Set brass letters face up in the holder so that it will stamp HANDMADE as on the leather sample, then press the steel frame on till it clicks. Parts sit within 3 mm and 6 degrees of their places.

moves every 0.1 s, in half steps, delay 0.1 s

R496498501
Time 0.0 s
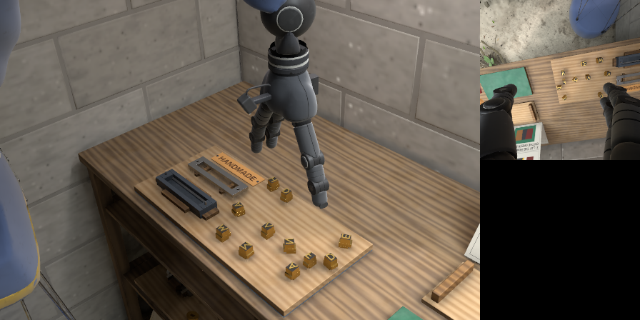C534 R516628437500600500456500590152t500408677i515590678m485590678e460505347

hold
R498496501
R497494499
R498494494
R498494492502502499500
R498494492
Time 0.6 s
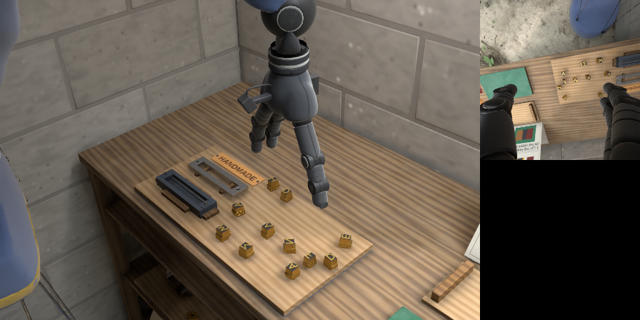C534 R516628436500600500456500590152t500408677i515590678m485590678e459505346

R499492490501502497500
R498492488
R498490486502502499500
R499490484502504499500e488502483
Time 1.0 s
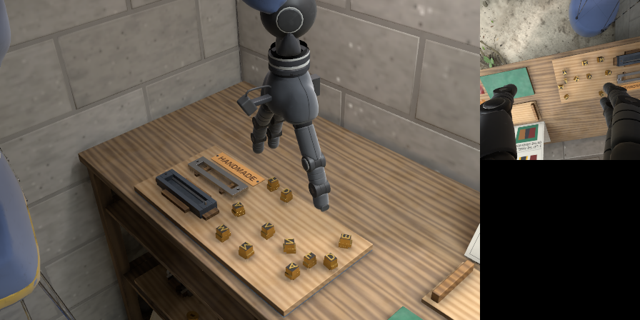C534 R516627434501600501457499590152t500408677i515590678m485590678e458506343

R500490481
R498490480502504499500
R497490478502504499500
R498490475504504499500
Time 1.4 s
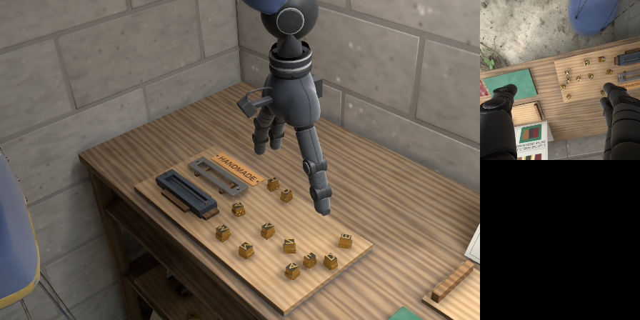C534 R516625430501600503459498591152t500408677i515590678m485590678e455506338

R498488475504504499500e483508472
R498490473502504499500e479506473
R496488474501504497500e480510471
R495490472504506499500e480514464
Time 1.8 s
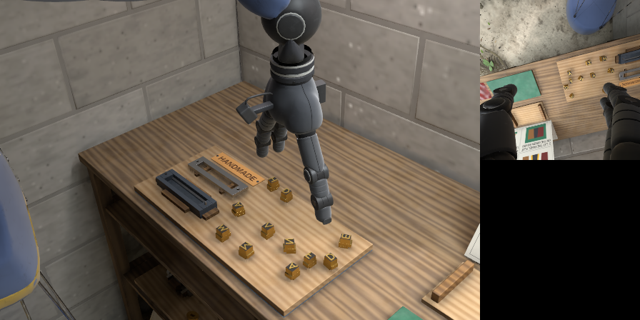C534 R517624424502600505462496592152t500408677i515590678m485590678e450508332

R496490470504506499500
R496492470504504499500
R495492470504504499500
R493492471506504500500e477520461
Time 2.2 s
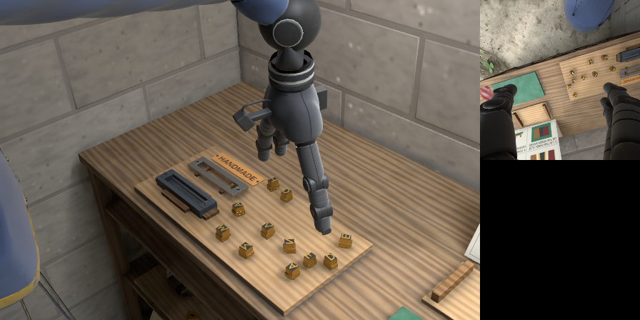C534 R517622417503600509465493594152t500408677i515590678m485590678e446511324

R493492471506504500500
R493492471506506498500
R493496471506506498500
R492498469506504500500e477528461
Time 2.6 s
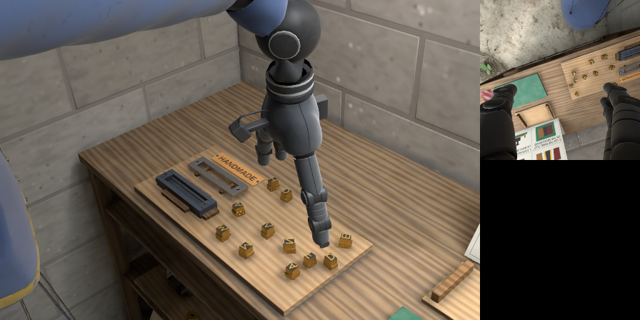C534 R515621410504599514469488594152t500408677i515590678m485590678e439517313

R491498471506504500500e475528462
R489498474506504500500e479532461
R488500475507504502500e480536458
R488502475509502501500e480538458
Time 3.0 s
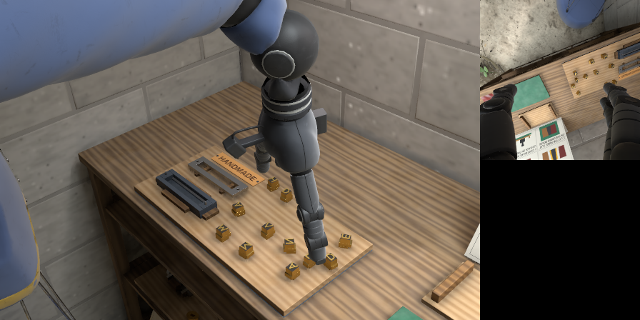C534 R514621404504598520472482594152t500408677i515590678m485590678e434523305

R488504477508502499500
R487506479508502499500
R486508482509502501500
R489508485509502501500
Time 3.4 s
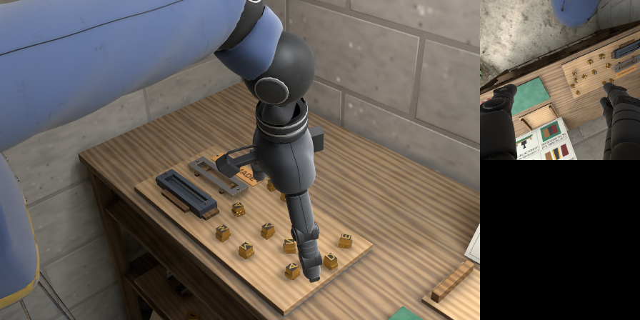C534 R512623399504597526473476593152t500408677i515590678m485590678e430530298

R487508487509502501500
R486510490509500501500
R485510492509500501500
R485512494509500501500
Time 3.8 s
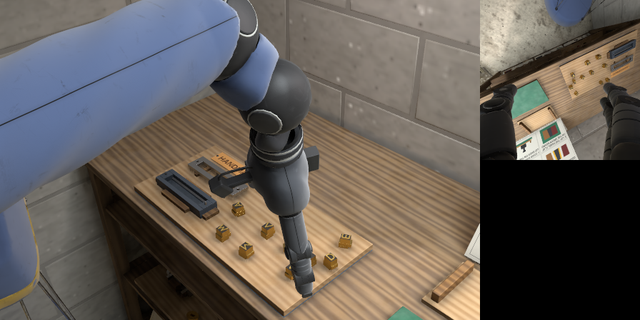C534 R510625396504594533475469592152t500408677i515590678m485590678e427541290

R487512498509498503500e497556472
R488514502509496503500e501560472
R487514504509496501500e500558475
R485514507509498501500e500558475
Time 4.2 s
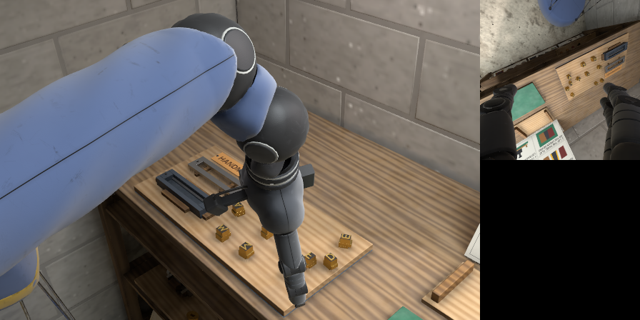C534 R508628395501592540474462589152t500408677i515590678m485590678e426552284

R485514511509496501500e503558478
R488514514509494501500e506556481
R488512516509494503500e509556482
R487512519509494503500e510554484
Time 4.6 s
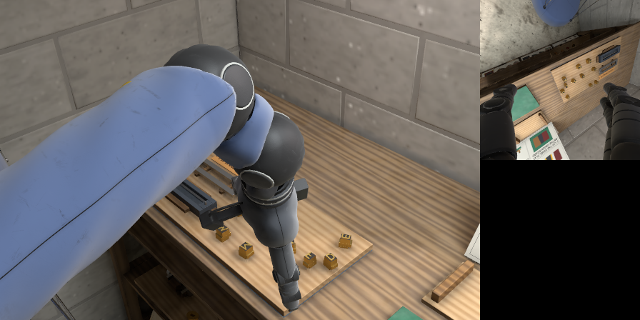C534 R505632398499588547471455584152t500408677i515590678m485590678e428567278

R486512521509494501500e508552487
R487512525509494501500e513556489
R486510528509492501500e517554493
R486510530509490501500e517548494
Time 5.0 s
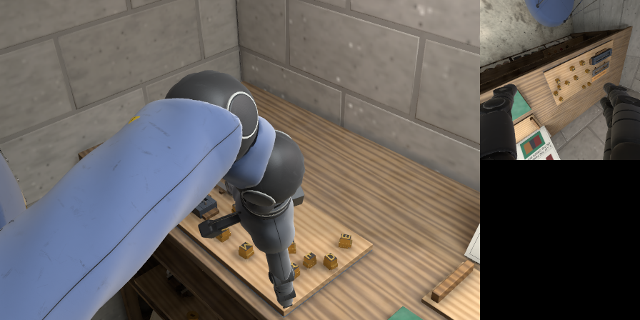C534 R503636403495585553468448580152t500408677i515590678m485590678e431579277

R487508532508490499500e516542497
R487506532508490499500e517540501
R486506534506490500500e521538500
R486504536506490500500e525536505
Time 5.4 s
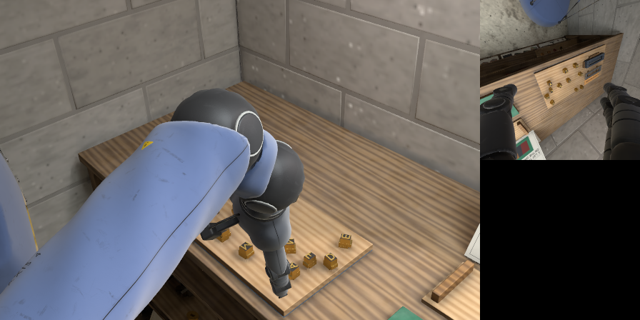C534 R500637408492581557463444574152t500408677i515590678m485590678e435587277

R486504536506490500500e523532505
R485502537506488500500e526532508
R485500537506488500500e526530508
R485500538506488498500e526526510
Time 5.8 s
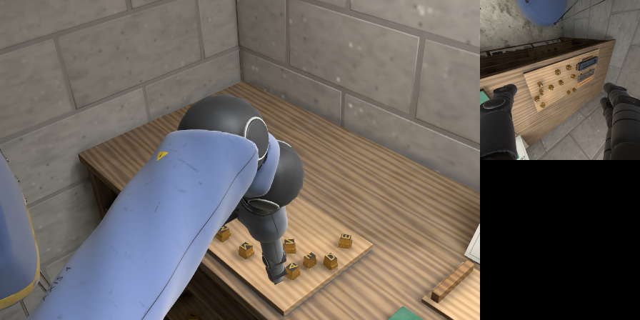C534 R498639416487579560458441568152t500408677i515590678m485590678e442596279

R485498538506488498500e526524510
R483498539504488499500
R483498537504488499500
R485496537504488499500
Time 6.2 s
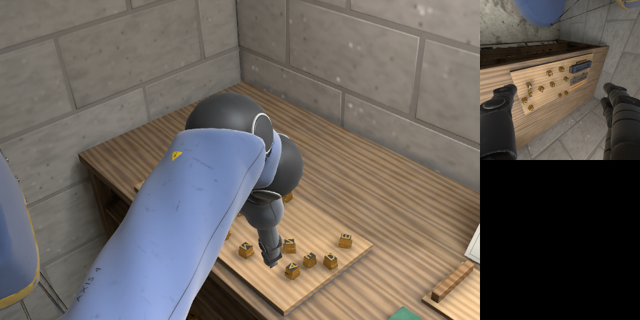C534 R495639424482577562451439562152t500408677i515590678m485590678e450602282

R485494537503488497500
R483494537503488497500
R482494535501488497500e526506515
R483494533501488497500e525500517
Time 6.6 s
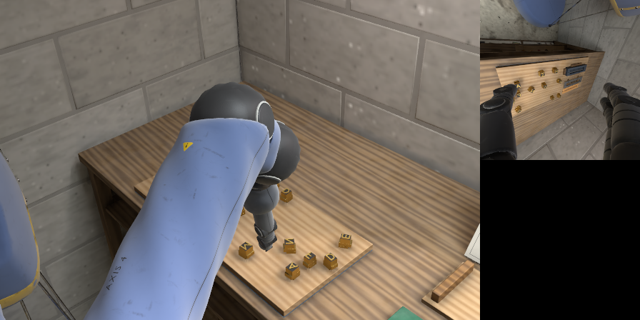C534 R492639432478575562445438556152t500408677i515590678m485590678e458606286

R482492535501488497500e527498519
R480494536501486497500
R483494531501488496500
R482492529501490496500e521498514
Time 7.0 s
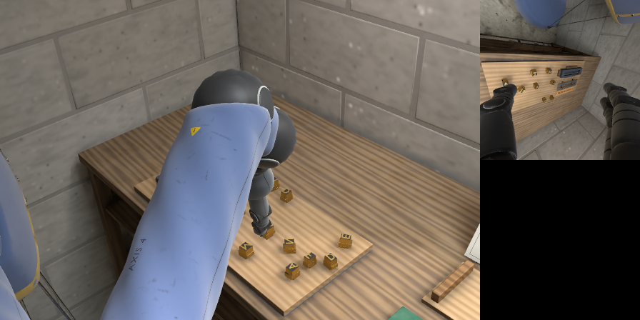C534 R489638438474575560439439550152t500408677i515590678m485590678e466606291

R481490527499490496500e525494517
R483492526499490496500e523492518
R485494526499490496500e522492516
R485492524499490496500e520490517
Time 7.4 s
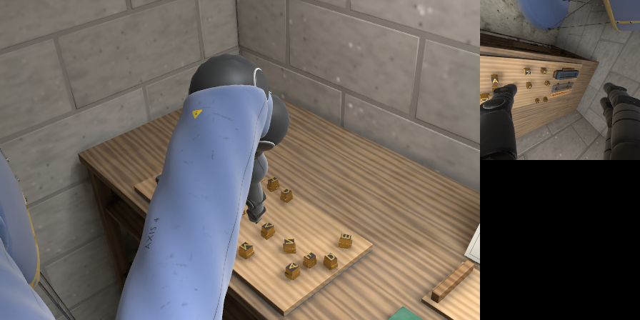C534 R485637444472576558433441546152t500408677i515590678m485590678e472605296

R486492521499490496500e520494517
R485492519499492496500e515492514
R485494518499492496500e513492513
R487492517499492496500e513490513
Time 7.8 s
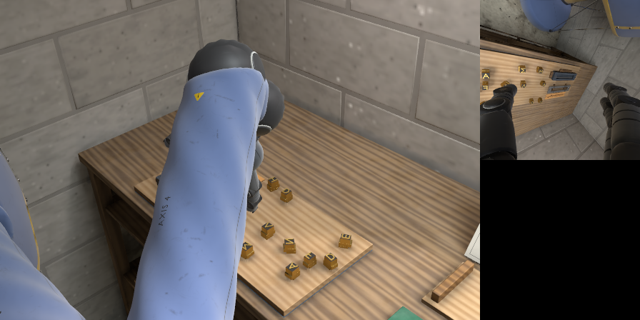C534 R483636448470578555429443541152t500408677i515590678m485590678e478603301

R487494517499492496500e513492513
R486494515499492496500e511492509
R488494514499494496500e508490512
R489494512497494499500e510490511
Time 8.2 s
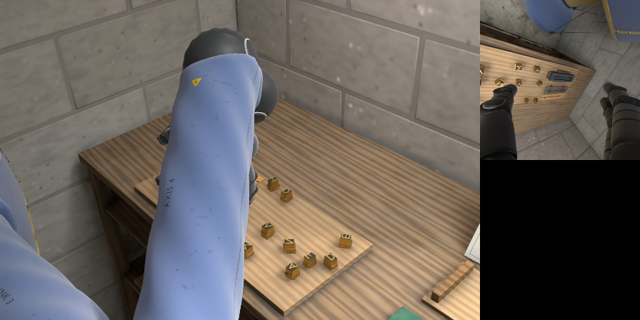C534 R480635452469579553425446537152t500408677i515590678m485590678e482601305

R489494512497494499500e509490510
R489494512499494496500e506490506
R489494510499496496500e504492505
R490496509499496496500e504494505
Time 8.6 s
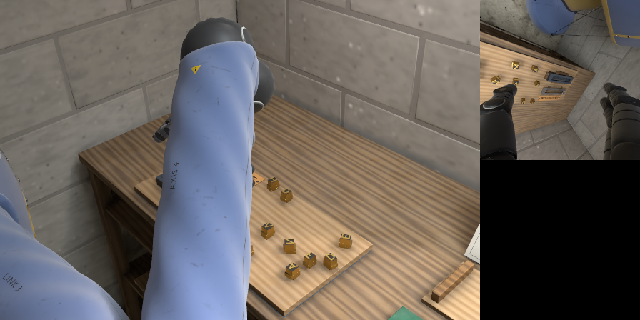C534 R479635454468580550422447535152t500408677i515590678m485590678e485598308

R492496509499496498500e502494506
R494496506497496499500
R493496504
R494496506499498498500
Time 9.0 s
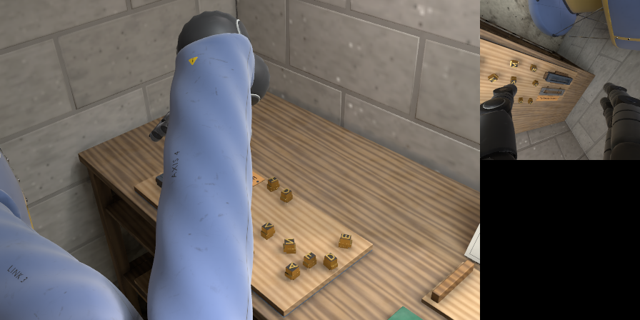C534 R478634455468582548421449533152t500408677i515590678m485590678e487596310

R494494506499498498500
R495496504499498498500
R495496504
Re494498494
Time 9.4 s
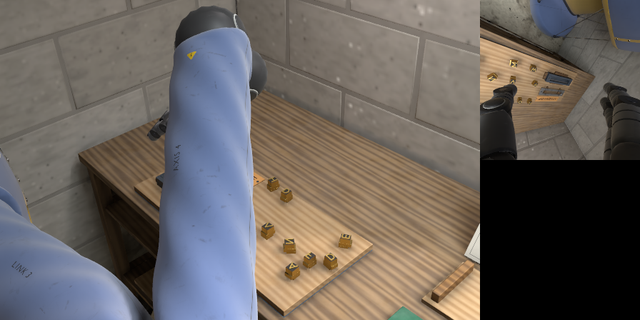C534 R477634456468582547420450532152t500408677i515590678m485590678e488595312

hold
hold
hold
hold
R496498501
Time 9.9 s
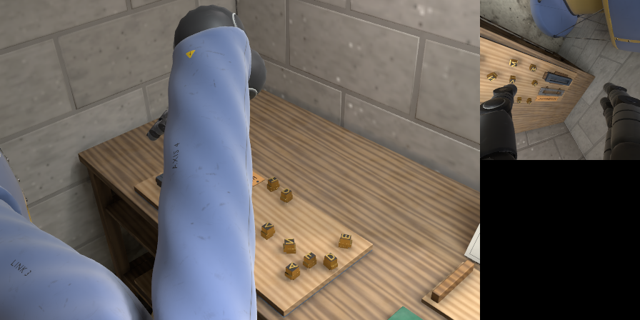C534 R477634456468582547419450532152t500408677i515590678m485590678e488595312

R494496502
hold
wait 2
R500502506497498499500t500507500i500493500m500493500
R505508515495494497500t500512500i500488500m500488500
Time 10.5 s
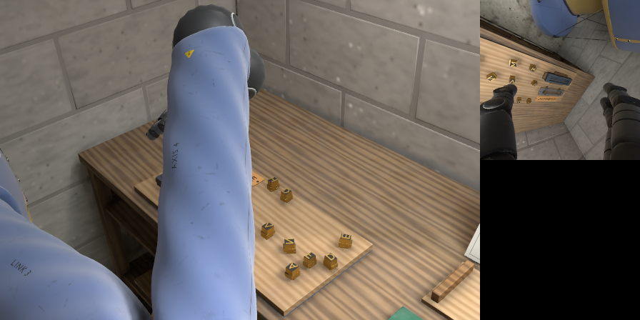C534 R477634456468582547419450532152t500409677i515590678m485590678e489594313

R517522539492490494500t500511500i500489500m500489500e542488552
R529538558487484492500t500509499i500490499m500490499e558462580
R537550574484480488500t500507499i500489499m500489499e561428602
R539552582483480487500t500506500i500489500m500489500e557416616
